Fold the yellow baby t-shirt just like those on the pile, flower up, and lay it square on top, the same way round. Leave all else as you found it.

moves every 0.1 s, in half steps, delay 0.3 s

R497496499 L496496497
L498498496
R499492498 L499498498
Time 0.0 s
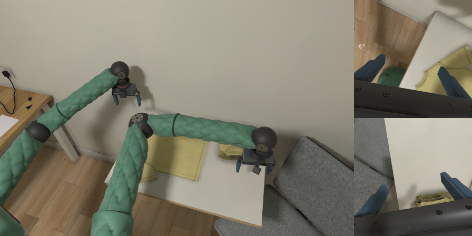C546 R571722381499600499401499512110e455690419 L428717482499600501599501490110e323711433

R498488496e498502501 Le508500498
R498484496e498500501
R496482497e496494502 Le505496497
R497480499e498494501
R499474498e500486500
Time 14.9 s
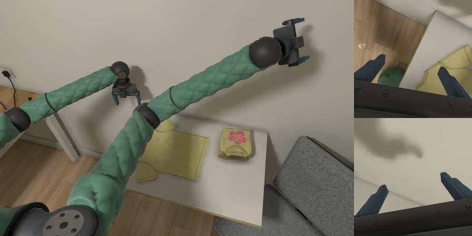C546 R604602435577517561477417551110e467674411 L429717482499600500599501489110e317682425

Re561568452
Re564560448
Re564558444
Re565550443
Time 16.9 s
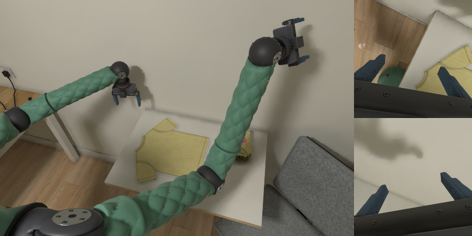C546 R603602435577516562477417551110e523706363 L429717483499600500599501490110e316682425

R487494504 L487496500 B500497498
R485496505 L482496500500498500500 B501496498
R482496509500498500500 L479498499 B501496497
R477496512 L476498501 B501495495
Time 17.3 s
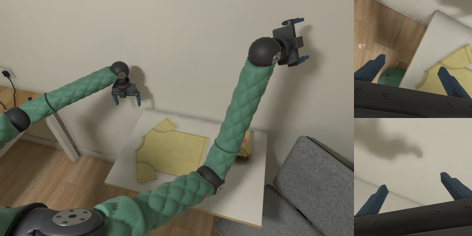C546 R603602435577516561477417551110e523706363 L428717482499600500599501489110e316682425

R470494512500498500500 L470496502500498500500 B501493495
R469496513500498500500 L465496502 B501492495
R466496517500498500500 L461498502500498500500 B501491494
R461496520500496500500e485506510 L456498502500496500500 B501490492
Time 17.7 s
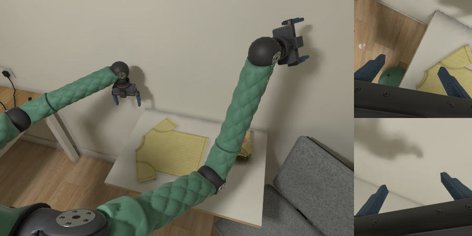C546 R603602435577516561477417551110e525706363 L428716483499600500599501490110e316682426

R457496521e485506510 L453498503 B501489492
R455496522502496499500 L451496504500496500500 B501488491
R453496526 L446496504 B502488491
R449496528500496500500 L444496503500496500500 B502487490
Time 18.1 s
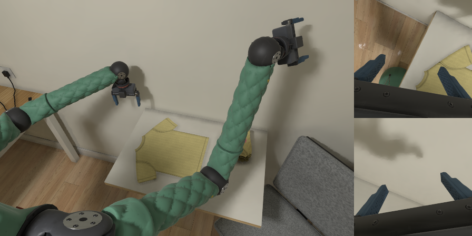C546 R603602435577517561477417551110e528707362 L428717482499600500599501490110e316683426

R444496532500496500500 L438498506500496500500e460500495 B502486490
R445494529500496500500 L439498503500496500500e460498495 B502486490
R444496530500494500500 L437496504500496500500 B502485489
R439494530 L433496504500496500500 B502484488
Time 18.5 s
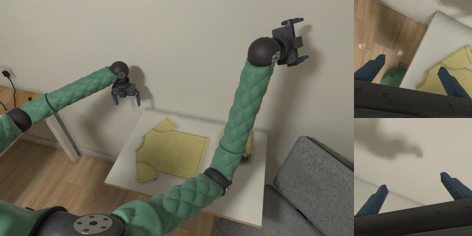C546 R603602435577516561477417551110e531708362 L428717483499600501599501490110e316684427

R440496532500496500500e473506522 L431498505500494500500 B502484488
R435496536500494500500e473504522 L429498506 B502483488
R435496536500494500500e470504521 L428496507500496500500 B502483488
R434496537500494500500e466502526 L428494507500494500500 B502483487
